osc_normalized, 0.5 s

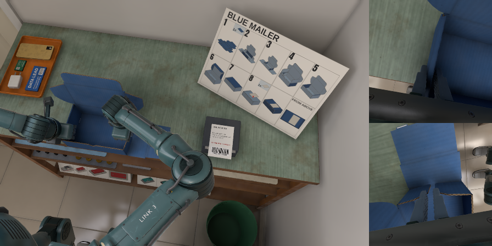R 488 -159 65, 10 1 -100, -99 -4 -10, 12. L 455 55 41, 34 1 -94, 4 -100 0, 15. Base. Camera 156 -402 984, 40 7 -92, 19 -98 1

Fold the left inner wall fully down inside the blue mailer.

[0.000, 0.000, -0.003, 0.000, 0.000, 0.000, 0.76, 0.093, 0.005, 0.009, 0.027, -0.167, -0.003, 0.74, 0.000, 0.000, 0.000]
